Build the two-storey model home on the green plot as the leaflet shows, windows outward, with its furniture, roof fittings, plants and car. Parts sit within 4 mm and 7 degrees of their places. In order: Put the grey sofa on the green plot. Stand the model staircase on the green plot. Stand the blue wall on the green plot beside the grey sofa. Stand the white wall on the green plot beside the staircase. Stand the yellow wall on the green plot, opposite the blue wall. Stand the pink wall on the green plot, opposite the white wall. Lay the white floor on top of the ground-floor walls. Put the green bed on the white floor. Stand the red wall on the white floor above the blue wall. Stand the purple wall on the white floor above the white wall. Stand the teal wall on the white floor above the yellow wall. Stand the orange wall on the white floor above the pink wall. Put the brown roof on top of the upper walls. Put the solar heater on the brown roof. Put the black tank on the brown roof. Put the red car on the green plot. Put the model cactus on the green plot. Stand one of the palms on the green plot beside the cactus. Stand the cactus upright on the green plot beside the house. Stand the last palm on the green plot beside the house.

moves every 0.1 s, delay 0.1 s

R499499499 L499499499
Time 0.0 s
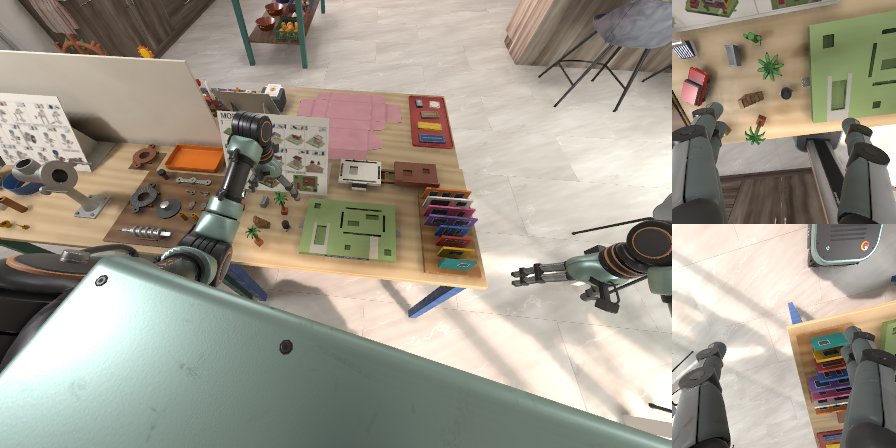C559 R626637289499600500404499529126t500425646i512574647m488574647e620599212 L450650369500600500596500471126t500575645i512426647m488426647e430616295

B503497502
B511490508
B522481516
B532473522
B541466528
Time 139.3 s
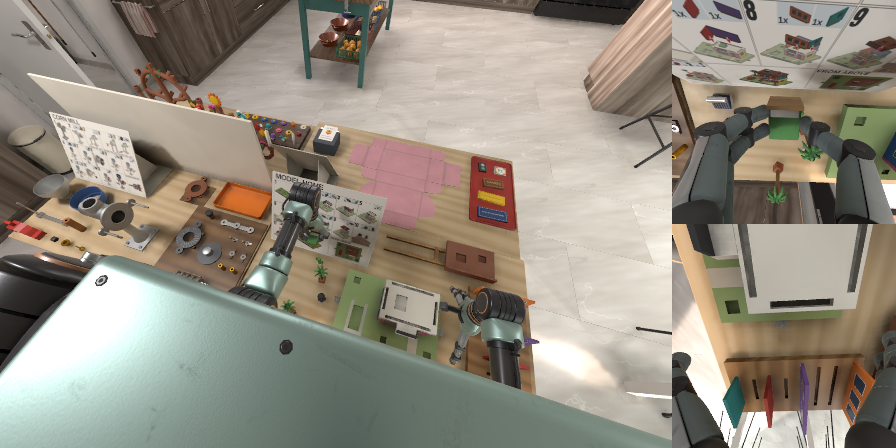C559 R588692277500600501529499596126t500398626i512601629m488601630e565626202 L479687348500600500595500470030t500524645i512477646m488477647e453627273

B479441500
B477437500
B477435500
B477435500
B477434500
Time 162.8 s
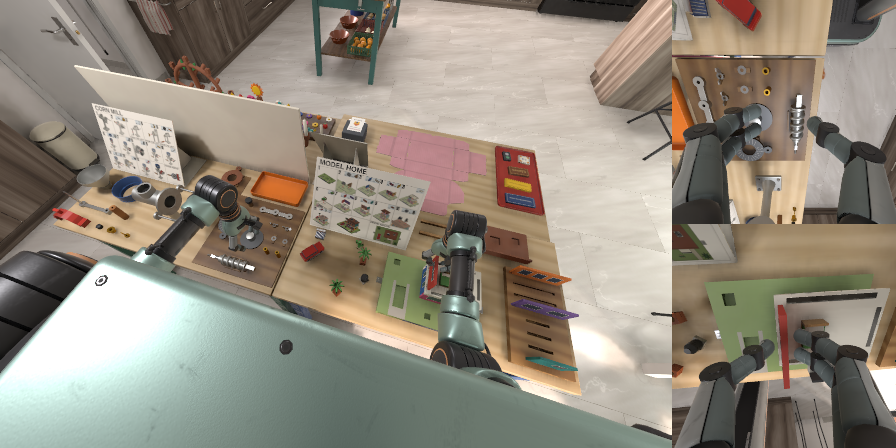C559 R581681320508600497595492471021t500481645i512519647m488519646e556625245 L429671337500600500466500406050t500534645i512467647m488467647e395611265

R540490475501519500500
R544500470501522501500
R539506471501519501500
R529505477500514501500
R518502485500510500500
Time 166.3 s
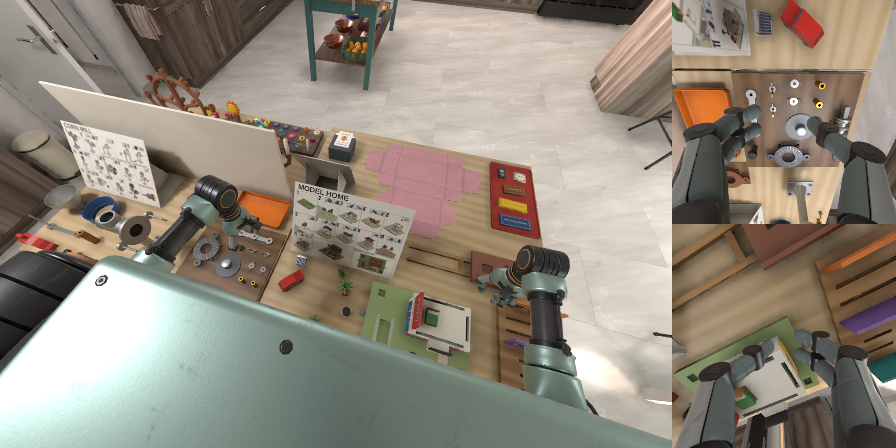C559 R618683294506600496575493434021t500480645i512519647m488519646e588623223 L429671337500600500466500406050t500534645i512467647m488467647e395611265

R548511466501523500500
R546511467500528500500
R544510467500532500500
R544509465501534500500
R545508465501534500500
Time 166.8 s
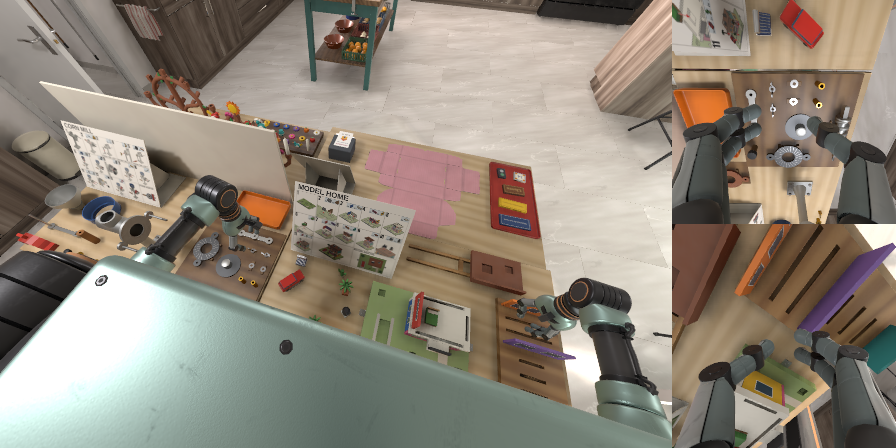C559 R644689277502600494533494406021t500480645i512519647m488519646e606613212 L429671338500600500466500406050t500534645i512467647m488467647e395611265

R545508467500533500500
R541507470500529500500
R534505475500524499500
R525504481499518499500
R515503488499512500500
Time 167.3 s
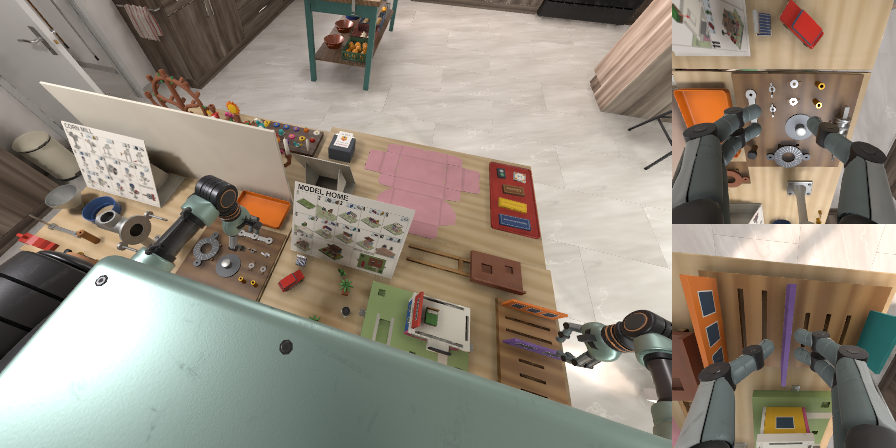C559 R666694261499600494480494402021t500480645i512519647m488519646e615605211 L429671338500600500466500406050t500534645i512467647m488467647e395611265

R508502493500507500500
R503500496
hold
R499499498
hold
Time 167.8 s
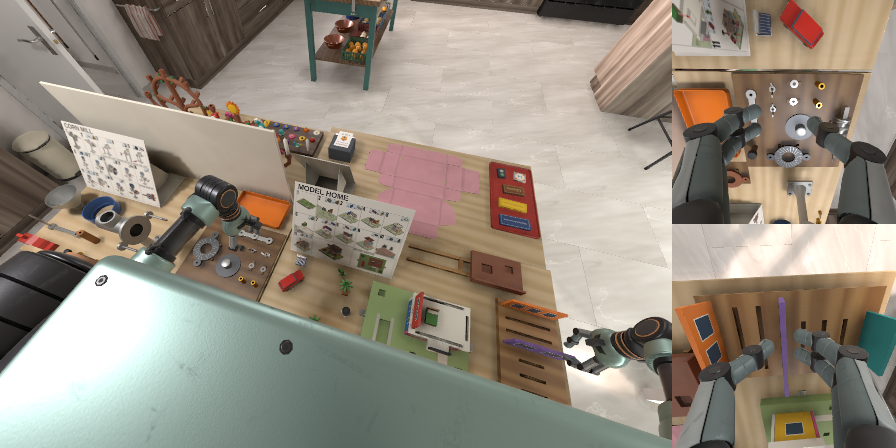C559 R670695259498600494471494404021t500480645i512519647m488519646e616604213 L429671338500600500466500406050t500534645i512467647m488467647e395611265

R499499498
hold
R499499499
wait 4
R498498500
hold
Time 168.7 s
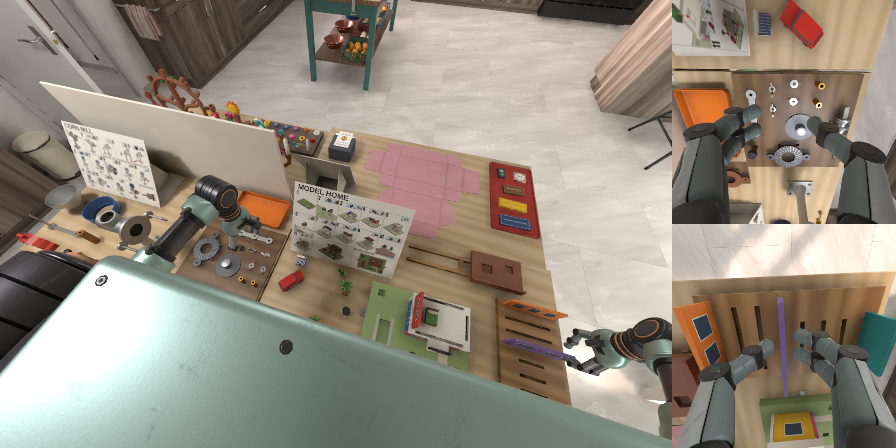C559 R669695258498600494472494404021t500480645i512519647m488519646e616604213 L429671338500600500466500406050t500534645i512467647m488467647e395611265

hold
hold
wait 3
R500507499500501499500
R500514499
R500517500
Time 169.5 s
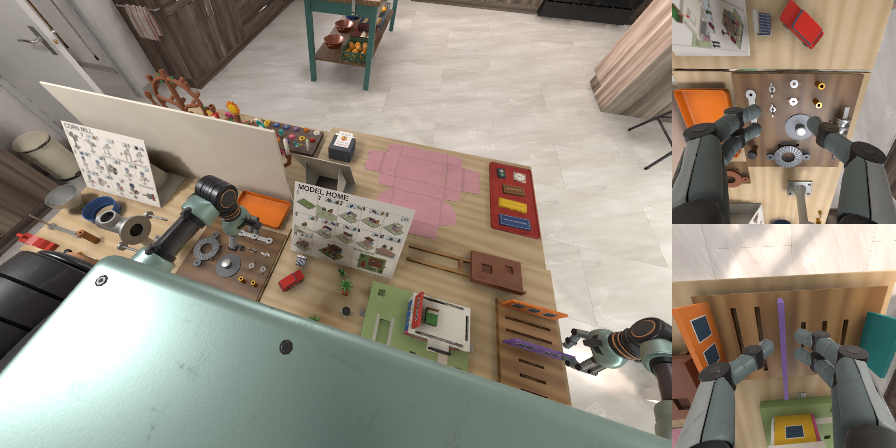C559 R669697259499600494471494405021t500480645i512519647m488519646e616604214 L429671338500600500466500406050t500534645i512467647m488467647e395611265

R501517500
R500514500
R499509500
R499505499
R499503498
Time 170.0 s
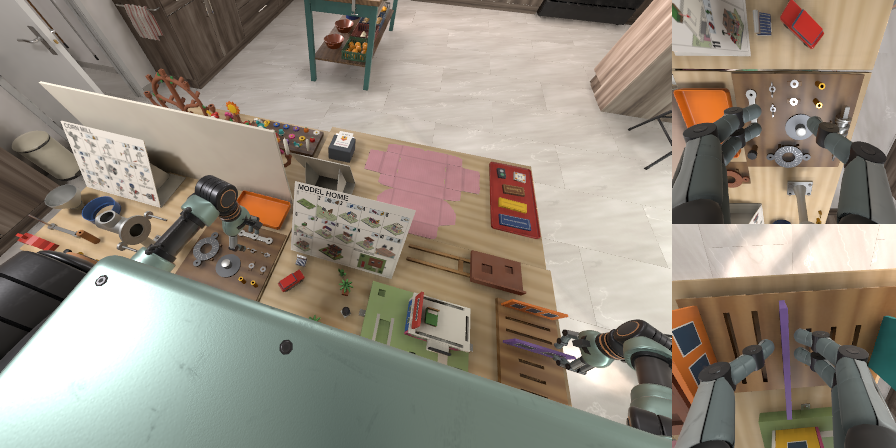C559 R670705259499600494471494405021t500480645i512519647m488519646e614606222 L429671338500600500466500406050t500534645i512467647m488467647e395611265

hold
hold
R499499500
hold
hold
hold
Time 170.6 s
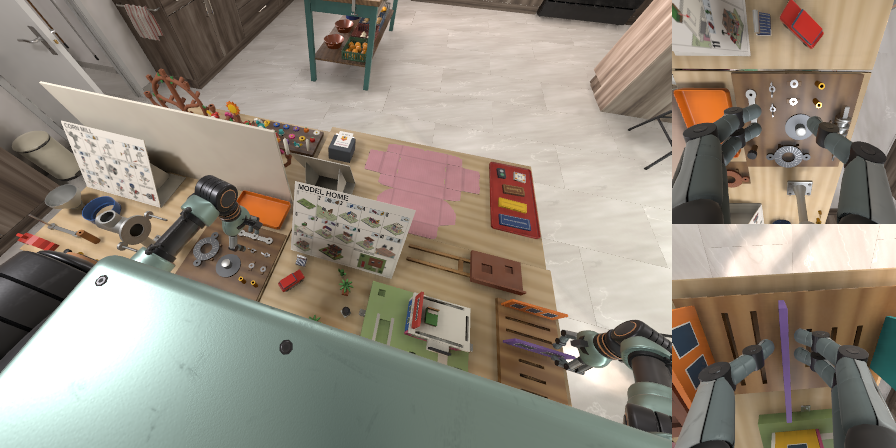C559 R669705259499600494471494405021t500480645i512519647m488519646e614607223 L429671338500600500466500406050t500534645i512467647m488467647e395611265

Rt500505500i500495500m500495500
hold
Rt500505500i500495500
Rt500505500i500494500m500495500
Rt500505500i500495500m500495500
Rt500505500i500495500m500495500
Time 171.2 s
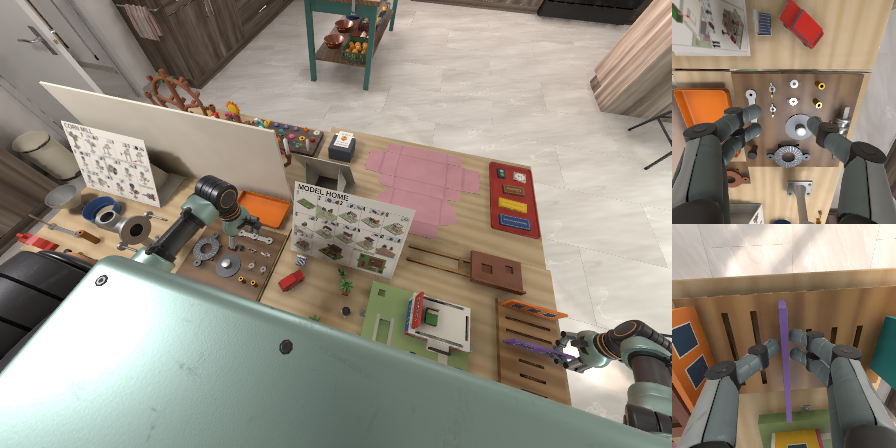C559 R669705259499600494471494405009t500487645i512513647m488513647e614607223 L429671338500600500466500406050t500534645i512467647m488467647e395611265

Rt500505500i500494500m500495500
Rt500503499i500497499m500498499
Rt500510495i500492496m500492496
Rt500517491i500487493m500487494
Rt500519490i500485493m500486494
Rm500486493
